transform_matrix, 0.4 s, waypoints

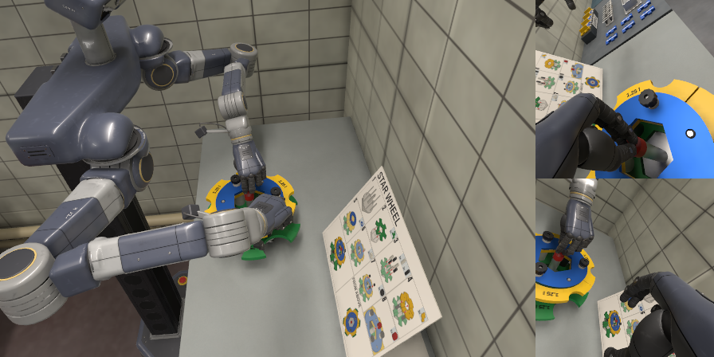R 372 -299 314, 10 19 -98, 46 86 21, 63, tips 15 8 124, 23 86 125, 7 85 125, -10 40 66, -21 39 60. L 315 -39 184, 1 0 -100, -25 97 0, 0, tips 15 -40 125, 24 -50 125, 7 -50 125, -10 -40 66, -22 -39 60. Base. Camera 396 -831 974, -2 72 -69, 100 -4 -7
right matrix: -0.881 0.462 0.098 0.372 0.473 0.861 0.187 -0.299 0.002 0.212 -0.977 0.314; gripper: 0.063; thumb: 0.015 0.008 0.124; index: 0.023 0.086 0.125; middle: 0.007 0.085 0.125; ring: -0.010 0.040 0.066; little: -0.021 0.039 0.060
left matrix: -0.967 -0.255 0.010 0.315 -0.255 0.967 0.000 -0.039 -0.010 -0.002 -1.000 0.184; gripper: 0.000; thumb: 0.015 -0.040 0.125; index: 0.024 -0.050 0.125; middle: 0.007 -0.050 0.125; ring: -0.010 -0.040 0.066; little: -0.022 -0.039 0.060
base: 0.000 0.000 0.000

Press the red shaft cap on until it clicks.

right matrix: -0.881 0.462 0.098 0.372 0.473 0.861 0.187 -0.299 0.002 0.211 -0.977 0.314; gripper: 0.062; thumb: 0.015 0.007 0.124; index: 0.023 0.085 0.125; middle: 0.006 0.086 0.125
left matrix: -0.967 -0.255 0.008 0.315 -0.255 0.967 0.004 -0.038 -0.009 0.001 -1.000 0.169; thumb: 0.016 -0.047 0.122; index: 0.023 -0.046 0.124; middle: 0.005 -0.045 0.123; ring: -0.010 -0.040 0.061; little: -0.020 -0.039 0.055
